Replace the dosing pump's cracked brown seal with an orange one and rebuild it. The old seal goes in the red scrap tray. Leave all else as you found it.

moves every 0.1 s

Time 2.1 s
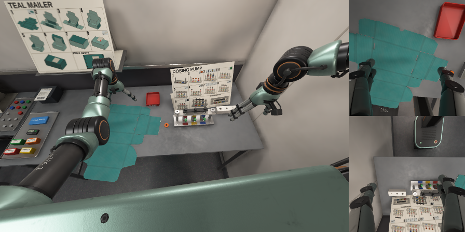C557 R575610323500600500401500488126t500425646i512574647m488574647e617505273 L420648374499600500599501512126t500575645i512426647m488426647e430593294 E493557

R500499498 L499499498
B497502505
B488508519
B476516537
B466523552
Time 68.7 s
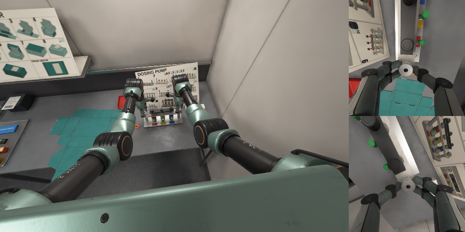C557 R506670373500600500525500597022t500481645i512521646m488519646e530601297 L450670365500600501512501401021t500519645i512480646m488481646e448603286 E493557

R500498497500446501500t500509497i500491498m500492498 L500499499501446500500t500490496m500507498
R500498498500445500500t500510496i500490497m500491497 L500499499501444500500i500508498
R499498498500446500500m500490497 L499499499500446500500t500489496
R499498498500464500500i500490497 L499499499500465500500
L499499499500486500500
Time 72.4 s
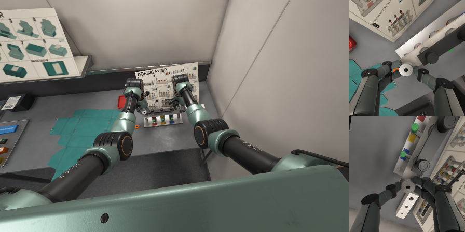C557 R506670373500600500438500579020t500482645i512519647m488520647e530601297 L451670365499600500587501450021t500519645i512481646m488481646e448603285 E493557

hold
hold
hold
hold
R500498498500501500500t500507498i500495499m500494498 L499497498500501500500t500494498i500505499m500503499
R500498498500504500500t500501500i500499500m500499500 L500497498500504500500t500499500i500501500m500501500
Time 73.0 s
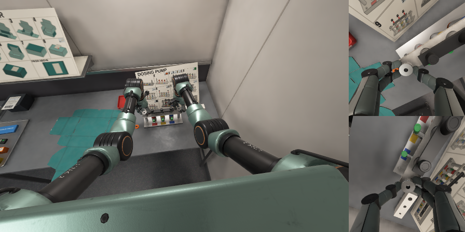C557 R506670373500600500438500578021t500481645i512519647m488520647e530601297 L451670365499600501587501451022t500519645i512480646m488481646e448603285 E493557

R500498498500513500500t500499500i500501500m500501500 L500498498500513500500t500501500i500499500m500499500
R500498498500524500500t500498500i500503500m500503500 L500498498500524500500t500502500i500497500m500497500
R500499498500539500500t500497500i500504500m500504500 L499498498500538500500t500502500m500497500
R500499498500549500500t500496500i500504500 L499499498500549500500
R500499499500556500500m500502500 L499500499500556500500
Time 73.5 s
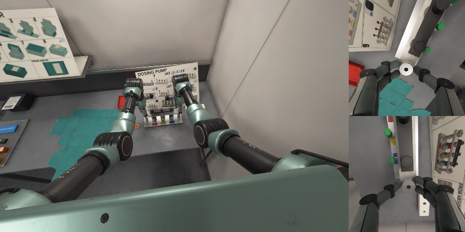C557 R506670373500600500488500599029t500477646i512523647m488524647e530601297 L450669365500600501548501412027t500522645i512477647m488479646e448603286 E493557

R499499499500557500500 L500500499500557501500t500502500i500499500m500499500
R499499499501557500500 L500499499500557501500m500498500
R499498498501551500500t500499500 L500499498500551500500t500502500
R500498498500531500500m500499500 L500499497500532500500
R500499498500511500500m500499500 Lt500501500m500499501
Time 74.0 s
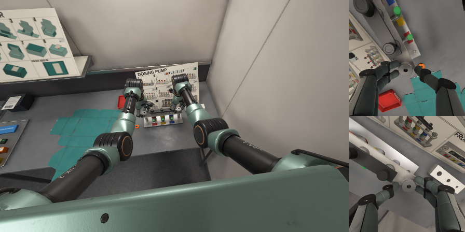C557 R505670373500600500571500570032t500475646i512524647m488525647e530601297 L450670365500600501460501408031t500525645i512476647m488477646e448603286 E493557

Rm500499499
R501499499500500500500 L500498499
hold
hold
R500499498500499500500t500505500i500495500m500496500 L500499498500499500500t500496500i500504500m500505500
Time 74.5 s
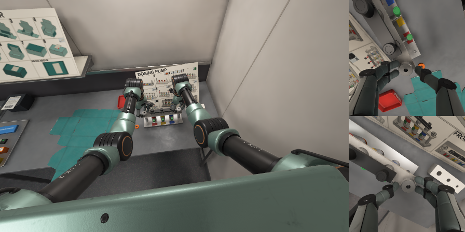C557 R506670373500600500571500570032t500475646i512524647m488524646e530600297 L450670365500600501460501408032t500525645i512477647m488476647e448603285 E493557

R500499498500498500500t500506500i500494500m500495500 L500499498500498500500t500495500i500505500m500506500
R500498498500498500500t500506500i500494500 L500499498500498500500i500505500m500506500
R501498498500496500500t500506500i500499500m500501500 L500499498500497500500t500495500i500501500m500501500
R501499498500490500500t500503499i500497499m500498500 L500499498500490500500t500499500i500501500m500502499
R501499497500481500500t500507497i500493497m500495498 L500499497500480500500t500495498i500504498m500505498
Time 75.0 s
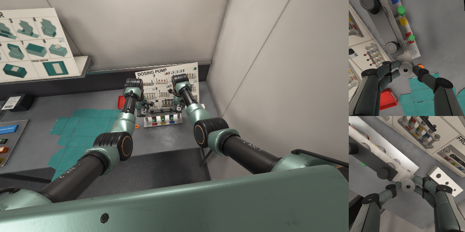C557 R506670373500600500565500576024t500481646i512522648m488522647e530601297 L450670365500600501468501405024t500520646i512479647m488479647e448603285 E493557

R501498498500465500500t500510495i500489496m500490497 L500499498500465500500t500492497i500509497m500510497
R501498498500452500500t500512495i500488496m500490497 L500499499500452500500t500489496i500511497m500512497
R501498498500445500500 L500498499500445500500i500510497m500511497
R500498498500443500500 L500498498501443500500t500489496m500509497
R500497498500443500500 L500498498501443500500
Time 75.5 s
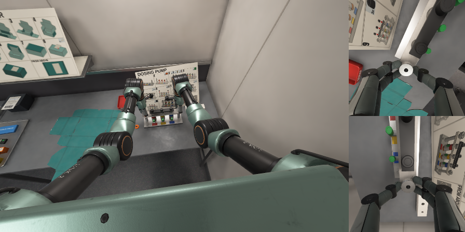C557 R506670373500600500474500596021t500481645i512520647m488520646e530601297 L450670365499600501561501420021t500519645i512481646m488482647e448603286 E493557

R500497498500446500500 L500498499501446500500
R500498497500465500500 L500498499500465500500
R500498497500487500500 L499498498500487500500
L499498498
hold
Rt500509497i500492498m500493498 Lt500491497i500507498m500507498
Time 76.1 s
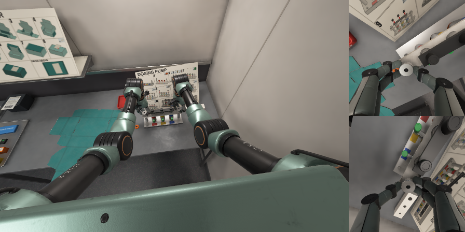C557 R506670373500600500436500577021t500481645i512520647m488520646e530601296 L450670365499600500588501452021t500520645i512481646m488482647e448603285 E493557

R499497497500501500500t500503499i500497499m500497499 L499498498500501500500t500496499i500503499m500503499
R499497498500503500500t500499500i500501500m500501500 L499498498500503500500t500501500i500499500m500499500
R499498498500512500500t500498500i500502500m500502500 L500498498501512500500t500502500i500498500m500498500
R499497498500524500500t500497500i500503500m500503500 L500498497501523500500t500503500i500497500m500497500
R499498497500538500500t500497500i500504500m500503500 L500499497500537500500t500503500i500496500m500496500
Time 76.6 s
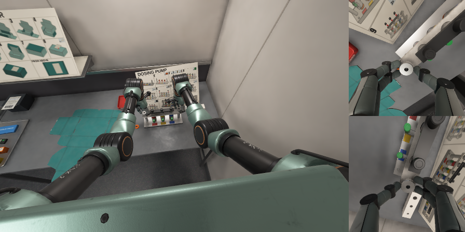C557 R506669373500600500458500591027t500478645i512523647m488523647e530601297 L450669365499600501573501432027t500523646i512478646m488480647e449603285 E493557

R500499498500549500500i500502500 L499499497499549500500t500502500
R500500499501556500500t500498500m500501500 L499499498500556500500
R500499500501557500500 L500499499500557500500
R500499498500556501500t500499500 L500499499500556500500m500499500
R500499498500552501500t500499500 L500499499500552500500
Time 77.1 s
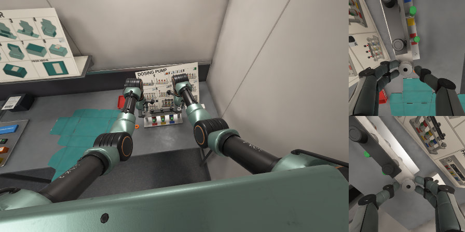C557 R506670373500600500556500583031t500476646i512524647m488524647e530601297 L450669365500600501479501402031t500524646i512476647m488477647e448603285 E493557

R500499498500533500500t500499500 L500499498500534500500t500501500
R500499499500512499500
L500499498500502500500
R500498498
hold
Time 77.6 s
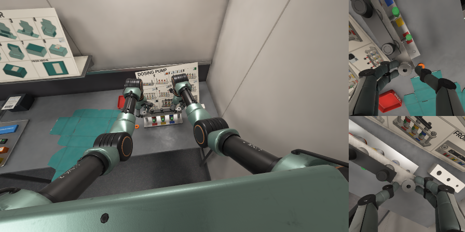C557 R506670373500600500572500570032t500475646i512524647m488524647e530600297 L450670365500600501459501409032t500525646i512476647m488476647e448604285 E493557

hold
R500499498501499501500t500504500i500496500m500496500 L500499499500499500500t500496500i500503500m500504500
R500499498500498501500t500505500i500494500m500495500 L500499499500498500500t500495500i500505500m500506500
R501499499500497500500t500505500m500495500 L500498499500497500500t500495500
R500499498500496500500t500505500i500500499m500500499 L500498498500496500500t500495500i500499500m500501500
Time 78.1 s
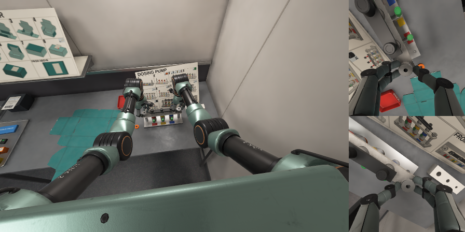C557 R506670373500600500570500572025t500479646i512521647m488521647e530601297 L450670365500600501462501408025t500521646i512478647m488479647e448603286 E493557

R500499498500490500500t500501500i500498499m500499500 L500499498500490500500t500497500i500499500
R500498498500481500500t500505498i500494498m500496499 L500500498500481500500t500496498i500504499m500505498
R501498498500466500500t500508497i500489498m500491498 L500499498500466500500t500492497i500509498m500510497
R501499498500452500500t500511496i500488497m500489497 L501498499501452500500t500489495i500511497m500512496
R500499498500446500500 L501498499501446500500t500491497i500508498m500509497
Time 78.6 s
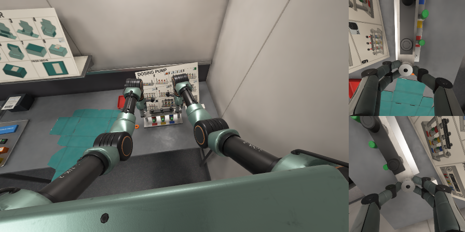C557 R506670373500600500517500599021t500481645i512519647m488519647e530601297 L450670365500600501522501402021t500519645i512480646m488482646e448603285 E493557

R500499498500444500500t500511496 L501498499500444500500t500492497i500506498m500507498
R500498498500443500500 L500498499500444500500t500491497i500506498m500508498
R500498498500446500500 L500498499500446500500t500490496i500507497m500509497
R500498498500464500500 L500498499501463500500t500491497i500506498m500508498
R499498498500486500500 L499498499501486500500t500493497i500505498m500506498
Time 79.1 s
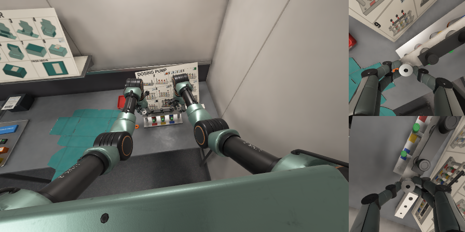C557 R506670373500600500438500579020t500481645i512519647m488519647e530601297 L451670365499600500587501450021t500519645i512480646m488482647e448603285 E493557

Lt500492497i500504499
L499498499500500500500
hold
Lt500491497i500505499
Rt500509497i500492498m500493498 Lt500492497
R499498497500501500500t500504499i500497499m500497499 L499498499500501500500t500497499i500502499m500502499
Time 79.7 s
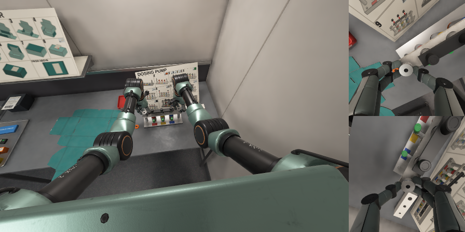C557 R506670373500600500436500577021t500481645i512519647m488519647e530601297 L450670365499600500588501452021t500520645i512480646m488482647e448603286 E493557

R499499497500503500500t500499500i500501500m500501500 L500498499500503500500t500501500i500499500m500499500
R499499497500512500500t500498500i500502500m500502500 L499498499500512500500t500502500i500498500m500498500
R499499497500524500500t500497500i500503500m500503500 L499498498500523500500t500503500i500496500m500496500
R499499498500538500500t500496500i500504500m500503500 L499498497500537500500
R499499498500549500500m500503500 L499499497500549500500t500502500i500498500m500497500
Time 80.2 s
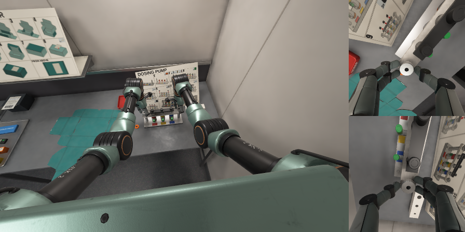C557 R506670373500600500476501597029t500477646i512523647m488524647e530601297 L450669365500600501559501419029t500524645i512477646m488478647e448603286 E493557

R500498499501555500500 L500499498500555500500m500497500
R500498499501557500500t500499500m500500499 L500499498500557500500
R500499499500556500500t500499500m500499500 L500499498500556500500i500499500
R499499499500553500500 L499499498500553500500
R500498499500533500500 L499499499500533500500
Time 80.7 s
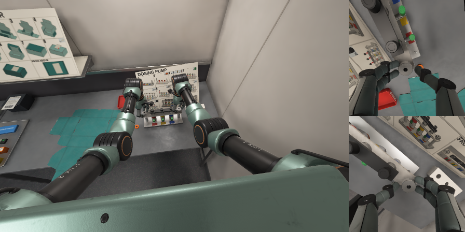C557 R505670373500600500568500573032t500475646i512524647m488524647e530600297 L450669365500600501464501407032t500525646i512476646m488476647e448603286 E493557

hold
hold
R501499498501500500500
hold
hold
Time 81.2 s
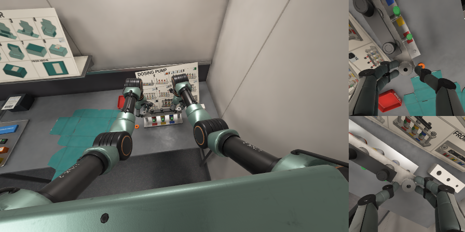C557 R506670373500600500572500570032t500475646i512524647m488524647e530601297 L449670365500600501460501408032t500525646i512476646m488476647e448603286 E493557

R500498499500499500500t500504500i500496500m500496500 Lt500497500i500503500m500503500
R500498499500498500500t500505500i500494500m500494500 L500499498500498500500t500495500i500505500m500505500
R501499499500498500500t500505500 Lt500495500m500505500
R501499498500496500500t500505500i500499500m500499500 L500499498500496500500t500495500i500499500m500505500
R500499497500490500500t500503500 L500499497500490500500t500495500i500499500m500505500
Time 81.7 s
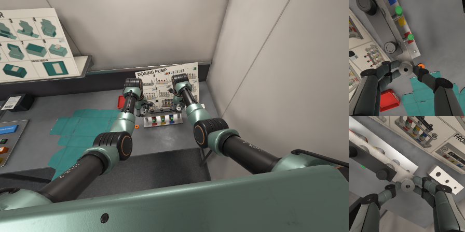C557 R506670373500600500567500574023t500480646i512521647m488521647e530601297 L449670365500600501465501406024t500520646i512478647m488480647e448603286 E493557

R499499497500481500500t500505498i500495498m500495498 L500499497500481500500t500498499i500503499m500502499
R500499498500465500500t500508497i500490497m500491497 L501499498500465500500t500494498i500508498m500505498
R500499498500451500500t500511495i500487496m500488496 L501499499500451500500t500493497i500510498m500507497
R500498498500445500500t500510496 L501499499501445500500i500508498
R500498498500443500500t500511496 L501499498501444500500t500491497i500508498m500507498
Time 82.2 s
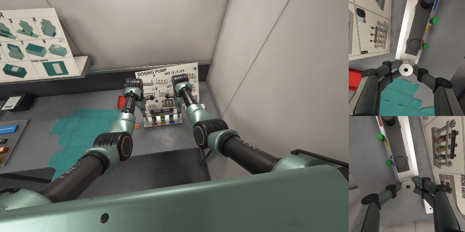C557 R505670373500600500505500600021t500482645i512520647m488519647e530601297 L450670365500600501533501406022t500519646i512480646m488481646e448603285 E493557

R500498498500442500500 L500498499500443500500t500490496i500508498m500507498
R499498498499446500500 L500498499500446500500t500488496i500509498m500508498
R499498498499467500500 L500498499500466500500t500488495i500509497
R498498498500489500500 L499499499501488500500
L499499499t500492497i500506498m500505498
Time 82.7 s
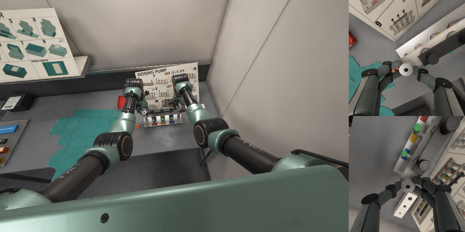C557 R505670373501600500437500577021t500481645i512519647m488519646e530601297 L450670365499600501588501452021t500519645i512480646m488482646e448603286 E493557

Lt500490497i500507498m500506498
R500499498500500500500 Lt500489496i500508498
Lm500507498
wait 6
Rt500511496i500491497m500491497 Li500507498m500506498
R499498498500501500500t500505498i500496499m500496499 L499498499500501500500t500495498i500503499m500503499
R499498497500504500500t500499500i500501500m500501500 L499498499500504500500t500501500i500499500m500499500
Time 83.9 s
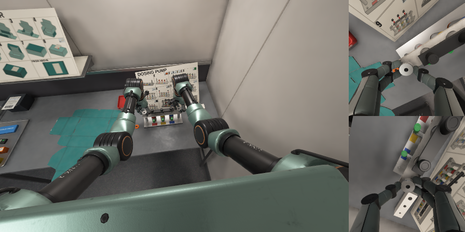C557 R506670373501600500438500578022t500481645i512519647m488519647e530601297 L450670365499600501587501451022t500520645i512480646m488482646e448603286 E493557

R499498497500513501500t500498500i500502500m500502500 L499499499500513500500t500502500i500498500m500498500
R499498497500524501500t500497500i500503500m500503500 L500498498500524500500t500502500i500497500m500497500
R499498497500538500500t500496500i500504500m500503500 L500499497500538500500t500503500i500496500m500496500
R499498498500550499500 L500500497500550500500i500498500
R500499498500555500500m500501499 L499499498500554500500i500499500m500497500
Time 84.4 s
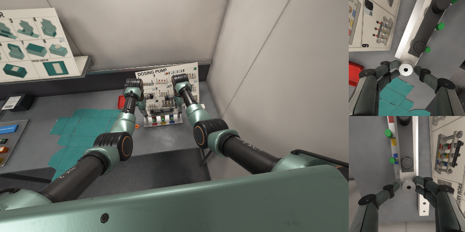C557 R505669373500600500498500600031t500476646i512524647m488524647e530601297 L450670365500600501539501408030t500524646i512476647m488478646e449603285 E493557

R500499498500555500500 L499498498500555500500t500501500
R500499499500554500500 L499498498500555501500
R499498499501550500500 L499499498500551501500m500499500
R500499499501533500500t500499500 L500499499500533500500
R500499498500513500500
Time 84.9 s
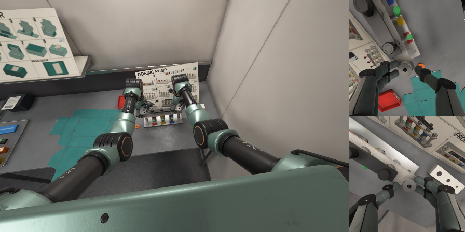C557 R505670373500600500571500570032t500475646i512524647m488525646e530601297 L450669365500600501460501408032t500525646i512476647m488476646e448604285 E493557

L500499499500502500500
L500499498
hold
hold
R501499498500499500500t500504500i500496500m500498501 L500498498500499500500t500496500i500503500m500503500
R501499498500498500500t500505500i500494500m500496501 L500498498500498500500t500495500i500505500m500505500
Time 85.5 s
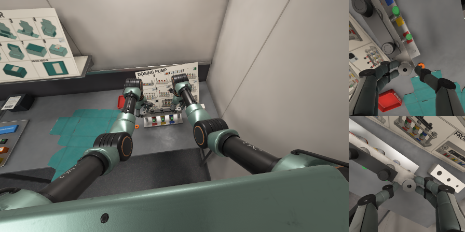C557 R505669373500600500571500570032t500475646i512524647m488524646e530601297 L449669365500600501460501408031t500524646i512476647m488476646e448604285 E493557

R500499499500498500500t500505500i500499500 L500499499500497500500t500495500i500501500
R500499499500496500500t500505500m500494500 L500499499500496500500t500495500m500505500
R499499498500490500500t500505500m500499499 L500499498500490500500t500495500i500499500m500499500
R499499498500481500500t500501500i500498499m500498499 L501498498500481500500t500496498i500505499m500502499
R500499498500465500500t500504498i500494498m500495498 L501499498500466500500t500492497i500509498m500506498
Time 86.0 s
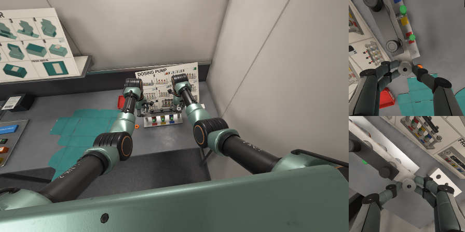C557 R505670373500600500558500581024t500482646i512524647m488522647e530601298 L450669365500600501477500403024t500519646i512477647m488479647e448603286 E493557

R500499499500452501500t500508496i500490497m500490497 L501499499501452500500t500491496i500511497m500509497
R500498498500445501500t500511495i500489497m500488496 L500499499501445500500t500493497i500507498m500507498
R499498498501443500500m500489497 L500499499500443500500i500507498m500507498
R499498498500442500500 L500499499500443500500t500492497
R499497498500446500500i500492498 L500499499501446500500t500491497m500507498
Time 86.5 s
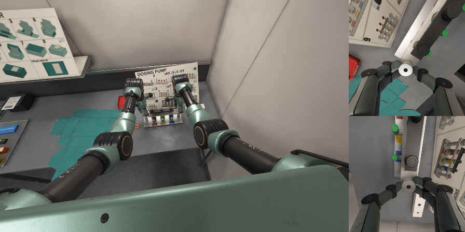C557 R506670373500600500464500593021t500482645i512521646m488520646e530601297 L450670365499600500569501427021t500519645i512480646m488481646e448603286 E493557

R498498498500465500500 L500499499501465500500t500492497i500506498m500506498
R498498498500487500500 L499499499t500490497
L499499499500498500500t500489496i500507498m500507498
Lt500490497
Lt500489496
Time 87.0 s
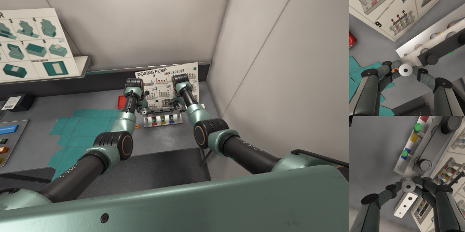C557 R506670373500600500437500577021t500482645i512521646m488520646e530601297 L451670365499600500588501452021t500519645i512480646m488481646e448603286 E493557

R499499498 Lt500488496i500508498m500508498
hold
R499498498
hold
R500499498
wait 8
R499498498500501500500t500507498i500495499m500494499 L498499498500501500500t500493498i500505499m500505499
R498497497500503500500t500501500i500499500m500499500 L498498498500504500500t500499500i500501500m500501500
R498497497500512500500t500499500i500501500m500501500 L498499498500513500500t500501500i500499500m500499500
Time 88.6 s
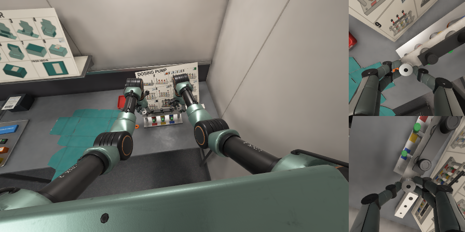C557 R506670373500600500439500579022t500481645i512521647m488521647e530601297 L450669365499600500586501450022t500520646i512480647m488481647e448603286 E493557

R498498497500524500500t500498500i500502500m500502500 L499499498500524500500t500502500i500497500m500497500
R498498498500539500500t500497499i500503499m500503499 L499499498500538500500t500503500i500496500m500496500
R499498498500549500500i500503500 L499499498500549500500i500496500m500496500
R499499499500555500500t500498500i500501500 L499499498500556500500i500499500
R500499499500557500500 L500499498500558500500t500502500
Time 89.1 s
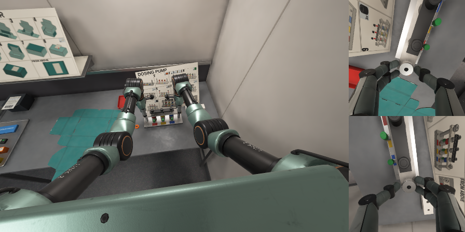C557 R506669373500600500499500600029t500478644i512524646m488525646e530601297 L450669365499600501539501408030t500523646i512476647m488477647e449603286 E493557

R500498499501556500500 L500498498500555500500m500499500
R500498499501550500500t500498500m500499500 L500498498500550500500i500500499
R500499498500531500500 L500498498500532500500
R500498498500511500500 L500499498i500499500
hold
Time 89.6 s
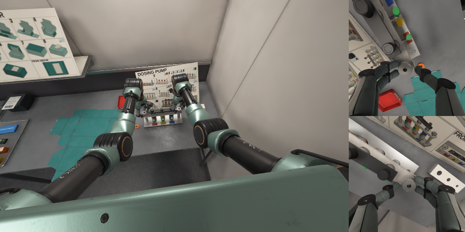C557 R505669373500600500572500570031t500476645i512524647m488524646e530601297 L450669365500600501460501408032t500525646i512476646m488476647e448604285 E493557

L500499498500500500500
Rt500499501
Rt500503501i500496500m500497501 Lt500495499i500504500m500504500
R501500499500499500500t500504500i500495500m500496500 L500498499500499500500t500494499i500505500m500505500
R501500499500498500500t500505500i500499500m500496500 L500498499500498500500t500494500i500505500m500505500
R500500498500497500500t500505500i500501500m500501500 L500499498500498500500t500495500i500499500m500499500
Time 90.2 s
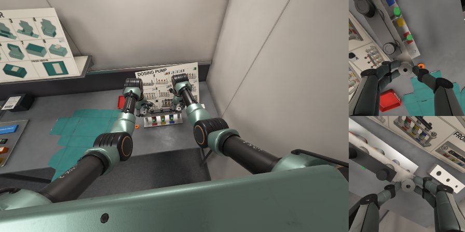C557 R506670373500600500570500571025t500480645i512522647m488521647e530601297 L450669365500600501461501408024t500520646i512478647m488479647e448603285 E493557

R500499497500496500500t500505500m500501500 L500499498500496500500t500501500i500501500m500501500
R500498497500490500500t500501500i500499500m500499500 L500499498500490500500t500496498i500505498m500505498
R500498499500481500500t500503499i500494499m500494499 L500499498500481500500t500492497i500509497m500510497
R501499499500466500500t500507497i500490498m500491498 L500499499500465500500t500490496i500509497m500510497
R501499498500451500500t500511495i500490497m500490497 L501499499500451500500t500490496i500510497m500510497
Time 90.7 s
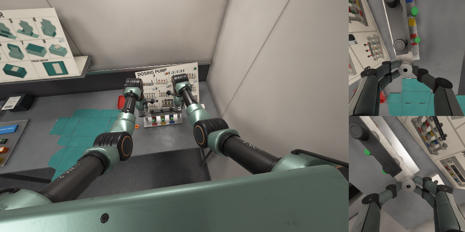C557 R506670373500600500535500594021t500482645i512521647m488520646e530601297 L450669365500600500502500400021t500518645i512480646m488480646e448603285 E493557

R500498498500445500500m500492497 L500498499501445500500
R500499498500444500500t500512495i500491497m500491497 L500498499501444500500
R500498499500443501500t500511496 L500499499500443500500t500489496
R499498499500445501500 L499499499500446500500i500508498
R498497498500465500500 L499497499500465500500
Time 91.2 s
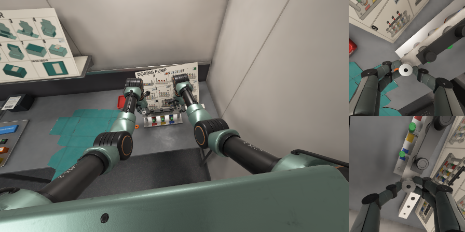C557 R506670373500600500445500584020t500483645i512521646m488520646e530601297 L450669365499600500582501443021t500519645i512480646m488481646e448603286 E493557

R498495498 L499496499
R498495498 L498496499
L498495499501500500500
R498496498
hold
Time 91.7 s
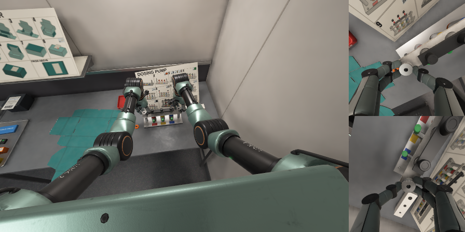C557 R506669373500600500436501577020t500482645i512521646m488520646e530601296 L450669365499600500588501452021t500519645i512480646m488481646e448603285 E493557

hold
hold
L499498498500501500500t500494498i500504499m500504499
L499499498500504500500t500499500i500500501m500500501
L499499498501513500500t500502500i500498500m500498500
L498499497501525500500t500503500i500497500m500497500
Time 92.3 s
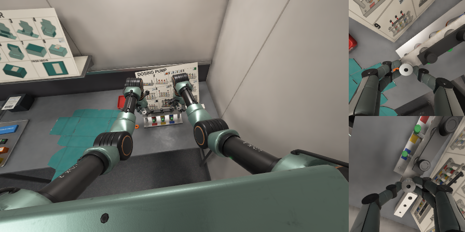C557 R506669373500600500437500577020t500482645i512521646m488520646e530601297 L450669365499600501583501445024t500521646i512479647m488480647e448603285 E493557

L499500497500539500500t500503499i500496499m500496499
L499499498499550500500t500502500m500497500
L499499499500555500500t500502500i500499500
L499499498500557500500t500502500
L499499497500556500500m500499500
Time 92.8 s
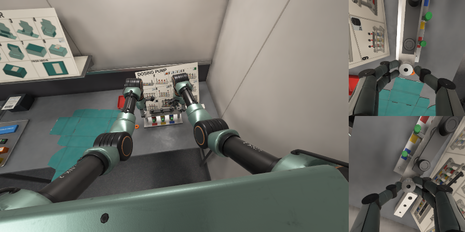C557 R506669373501600500437501577020t500482645i512520646m488520646e530601297 L450669365500600501508501400031t500524645i512476647m488477646e448603285 E493557

L498498498500551500500t500501500
L498499499500531500500
L499499499500511500500
L500499498500502500500
hold
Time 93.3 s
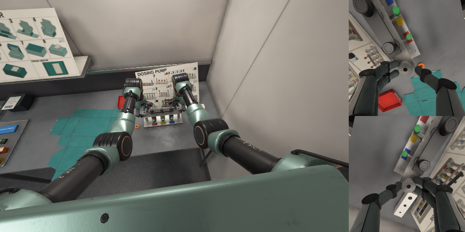C557 R506669373501600500437501577020t500482645i512520646m488520646e530601297 L449669365500600501460501408032t500525645i512476647m488476646e448603285 E493557

Lt500496500i500504500m500504500
L500499498500499500500i500505500
L500499498500498500500t500496500i500505500m500505500
L499499498500497500500t500496500i500500499m500505500
L499499498500496500500t500496500i500499499m500499500
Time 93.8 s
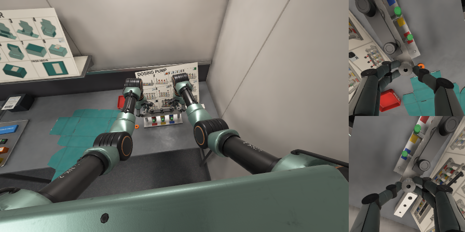C557 R506669373500600500437501577020t500482645i512521646m488520646e530601297 L449669365500600501463500407024t500520645i512478647m488480647e448603285 E493557

L499499498500490500500t500499500i500502500m500501500
L499499498500481500500t500496499i500507499m500504499
R499498498 L500499499501465500500t500492497i500511498m500509497
L500498499501452500500t500493498i500508498m500507498
L500498499500445500500t500493497
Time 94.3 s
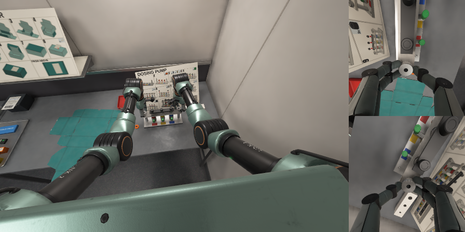C557 R506669373500600500437500577020t500482645i512521646m488520646e530601297 L450669365500600501512501401021t500519645i512480647m488482646e448603285 E493557

L500498499500443500500t500492497i500507498m500506498
L500498499501443500500t500490496i500508497
L500498499501447500500t500489496i500509497m500507498
L499497499500467500500
L499496498500488500500
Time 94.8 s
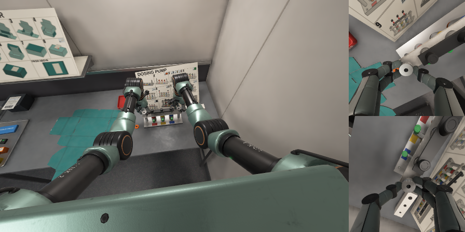C557 R506669373500600500437500577020t500482645i512521646m488520646e530601297 L450669365499600500588501452021t500519645i512481646m488482646e448603286 E493557

L499496498t500491496i500507498m500505498
Lt500492497i500506498
hold
Lt500493498i500505499m500504499
Lt500492497i500506498
hold
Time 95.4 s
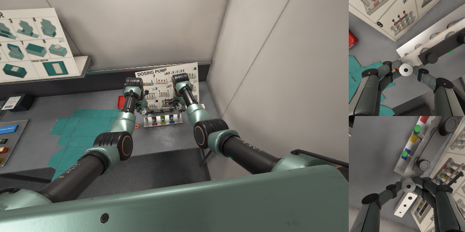C557 R506669373500600500437500577020t500482645i512521646m488520646e530601297 L450669365499600500588501452022t500520645i512480647m488482646e448603286 E493557

R499497498t500513495i500490497m500490497 L499497498t500491497m500505498
R499491498t500514495i500489497m500489497 L499492498i500507498m500506498
R501485497500501500500 L497488495500502500500t500489496i500508497m500507497
R514487492500508500500t500514494m500488496 L490488481500513500500t500491497i500507498m500506498
R528492487500516500500t500509497i500492498m500491498 L483491465500526500500
